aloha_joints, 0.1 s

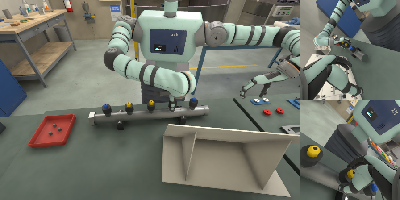R joints 89 13 -71 70 -107 123 33, 385 66 106, 0 0 -100, -100 0 0, 47, tips 13 10 104, 20 69 105, 5 69 105. L joints 2 92 12 109 153 -92 -34, 368 374 189, 0 0 -100, -17 98 0, 60, tips 12 -3 105, 20 -76 105, 6 -76 105. Torso joints 235. Base. Camera 860 45 528, -75 -13 -65, -18 98 0
[0.042, 1.598, 0.203, 1.909, 2.665, -1.602, -0.602, 0.75, 0.012, -0.003, 0.105, 0.020, -0.076, 0.105, 0.006, -0.076, 0.105, 1.553, 0.235, -1.236, 1.217, -1.868, 2.143, 0.578, 0.58, 0.013, 0.010, 0.104, 0.020, 0.069, 0.105, 0.005, 0.069, 0.105, 0.235, 0.000, 0.000, 0.000]

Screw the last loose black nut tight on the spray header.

[0.041, 1.598, 0.204, 1.909, 2.664, -1.602, -0.602, 0.75, 0.012, -0.003, 0.104, 0.020, -0.075, 0.105, 0.006, -0.075, 0.105, 1.723, 0.144, -1.446, 1.118, -1.877, 2.291, 0.045, 0.57, 0.013, 0.010, 0.104, 0.020, 0.069, 0.105, 0.005, 0.070, 0.105, 0.235, 0.000, 0.000, 0.000]
